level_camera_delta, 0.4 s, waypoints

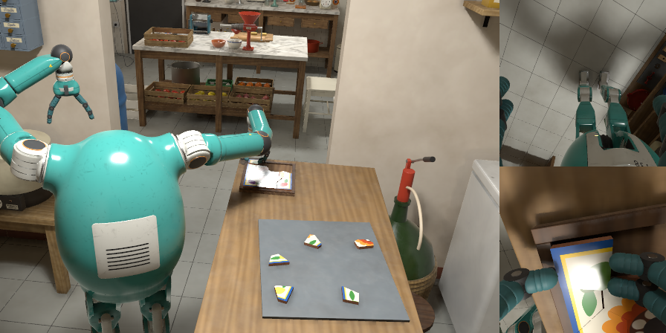R 59 964 1907, 1 100 -2, 98 -1 -21, 41, tips 0 -29 130, 12 29 130, -12 28 130. L -642 679 1655, 0 100 0, 95 0 32, 126, tips 0 75 145, 12 -74 147, -12 -74 147. Base. Camera 993, 2 46 89, 100 -4 0

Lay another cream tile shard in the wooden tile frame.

R499505501501501500496t500501500i500500500 L500500500500500500500 B499500500
